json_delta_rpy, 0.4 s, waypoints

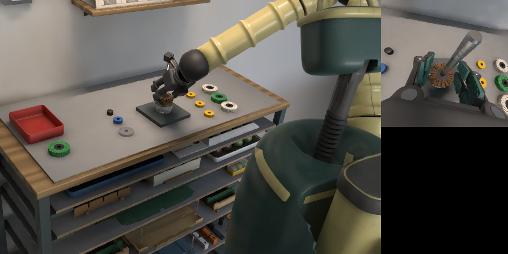R 676 63 93, 71 0 -71, -1 -100 0, 55. Camera -475 659 756, 73 -45 -52, -46 -88 12

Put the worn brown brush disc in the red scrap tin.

{"arm": {"position": {"x": 0.6, "y": 0.2, "z": 18.8}, "grip": 0.40}}
